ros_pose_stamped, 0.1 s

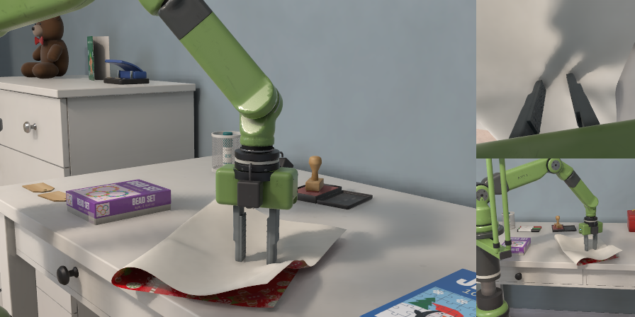R 510 -87 1, 0 0 -100, 98 -21 0, 36. Camera 549 -886 306, -8 98 -19, 100 8 0
pose: {position: {x: 0.5097, y: -0.0868, z: 0.0012}, orientation: {x: 0.779, y: 0.627, z: -0.001, w: 0.001}}
gripper: {position: 0.0357}

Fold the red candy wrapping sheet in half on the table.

pose: {position: {x: 0.5065, y: -0.0725, z: -0.0008}, orientation: {x: 0.714, y: 0.700, z: -0.001, w: 0.002}}
gripper: {position: 0.0360}
